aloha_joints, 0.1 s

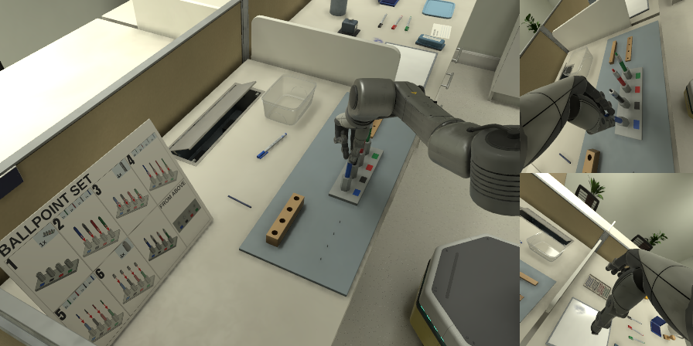R joints 63 76 -29 103 -106 89 -143, 604 -318 417, 0 0 -100, 100 0 0, 104, tips 9 -10 133, 25 112 135, 7 113 135, -11 113 131. L joints 58 75 -72 120 77 -48 5, 571 280 137, -10 14 -99, -58 80 17, 4, tips 17 -40 135, 26 -60 136, 7 -60 135, -11 -47 61. Torso joints 715. Base. Camera 394 1126 865, 33 -65 -69, -89 -46 1
[1.011, 1.316, -1.259, 2.090, 1.344, -0.832, 0.090, 0.04, 0.017, -0.040, 0.135, 0.026, -0.060, 0.136, 0.007, -0.060, 0.135, -0.011, -0.047, 0.061, 1.092, 1.322, -0.504, 1.801, -1.846, 1.556, -2.491, 1.00, 0.009, -0.010, 0.133, 0.025, 0.112, 0.135, 0.007, 0.113, 0.135, -0.011, 0.113, 0.131, 0.715, 0.000, 0.000, 0.000]

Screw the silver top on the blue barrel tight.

[1.070, 1.266, -1.233, 1.955, 1.746, -0.945, -0.630, 0.00, 0.018, -0.052, 0.131, 0.024, -0.053, 0.134, 0.007, -0.058, 0.134, -0.011, -0.047, 0.061, 1.092, 1.322, -0.504, 1.801, -1.845, 1.556, -2.491, 1.00, 0.009, -0.010, 0.133, 0.025, 0.112, 0.135, 0.007, 0.113, 0.135, -0.011, 0.113, 0.131, 0.715, 0.000, 0.000, 0.000]
